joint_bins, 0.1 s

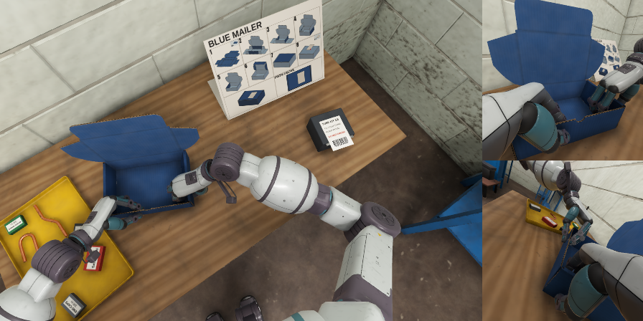R joints 45 44 -35 119 70 -66 -30, 554 -89 28, 4 12 -99, 26 96 12, 22, tips 22 40 151, 30 82 154, 6 83 154. L joints 45 56 -45 124 53 -39 45, 563 79 57, -9 -58 -81, -95 31 -11, 0, tips 21 -46 153, 29 -64 155, 6 -63 154. Torso joints 467. Base. Camera 286 -161 978, 30 -13 -94, -41 -91 0

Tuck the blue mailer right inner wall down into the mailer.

133 126 124 128 123 120 134 49 128 128 128 128 130 128 128 129 128 128 128 128 128 128 128 128 0 128 128 128 128 128 128 128 128 128 128 128 128 128
